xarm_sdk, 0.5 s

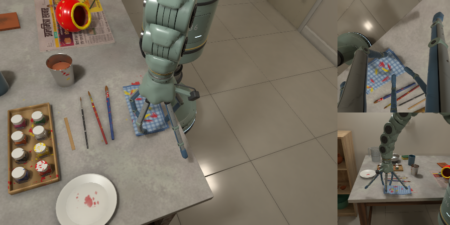R 449 -257 794, 0 0 -100, -5 -100 0, 67, tips 0 -39 192, 137 -45 167, 23 32 191, -23 32 192, -138 -45 166. Camera 795 -426 1368, -51 31 -80, 36 92 13
arm.set_servo_cartesian([448.7, -257.0, 793.6, -179.9, -0.2, -3.0])
arm.set_gripper_position(311)
arm.move_thumb(0.0, -39.5, 191.5)
arm.move_index(137.0, -44.5, 166.9)
arm.move_middle(23.3, 32.1, 191.4)
arm.move_ring(-23.2, 32.0, 191.7)
arm.move_little(-138.4, -45.0, 165.6)

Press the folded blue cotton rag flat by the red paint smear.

arm.set_servo_cartesian([353.9, -264.7, 803.2, -179.9, 0.0, -3.0])
arm.set_gripper_position(312)
arm.move_thumb(0.0, -39.4, 191.6)
arm.move_index(139.8, -45.8, 163.9)
arm.move_middle(22.9, 31.1, 191.3)
arm.move_ring(-23.5, 32.3, 192.0)
arm.move_little(-137.6, -44.9, 165.2)
